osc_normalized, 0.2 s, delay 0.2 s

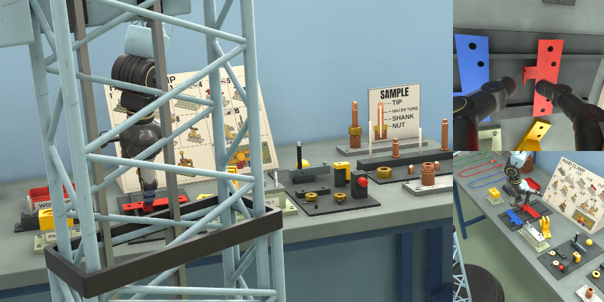R 416 -247 65, 20 -8 -98, 90 -36 22, 24, tips 0 -28 176, 30 120 162, 0 19 178, -30 124 157. Camera -952 478 585, 79 -55 -28, -59 -81 -7

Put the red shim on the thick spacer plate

[0.000, -0.001, -0.057, 0.000, 0.000, 0.007, 0.73, 0.000, -0.031, 0.016, 0.000, 0.011, -0.009, 0.000, 0.084, 0.026, 0.000, 0.014, -0.016]
